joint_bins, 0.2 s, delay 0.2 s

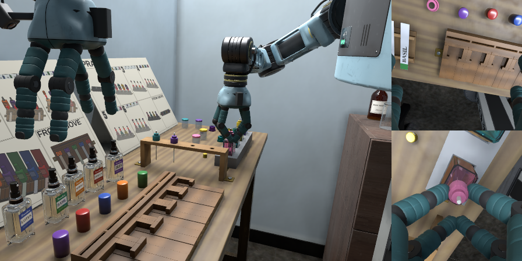R joints 49 48 -68 129 -118 98 59, 341 -136 85, 0 0 -100, -96 -27 0, 13, tips 19 -13 130, 19 16 131, -19 5 130, -19 -6 130. L joints 87 50 -80 83 -93 98 -56, 539 284 219, 0 0 -100, 0 -100 0, 112, tips 19 66 131, 19 -66 131, -19 -66 131, -19 66 131. Torso joints 696. Base. Camera 349 613 301, 11 -96 -27, -99 -13 4

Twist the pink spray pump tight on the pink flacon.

126 127 130 126 127 129 146 0 128 128 128 128 128 128 128 128 128 128 128 128 128 128 128 128 128 128 128 255 128 128 128 128 128 128 128 128 128 128 128 128 128 128 128 128
